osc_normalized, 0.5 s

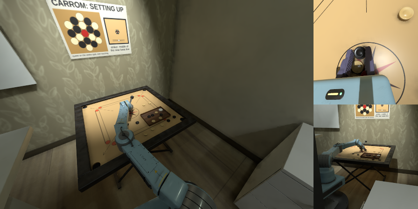R 885 76 526, 70 -32 -64, -41 -91 0, 30. Base. Camera 22 152 1128, 77 -30 -56, -36 -93 0

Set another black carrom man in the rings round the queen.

[-0.020, 0.009, -0.049, 0.006, 0.012, 0.000, -0.24, 0.000, 0.000, 0.000]
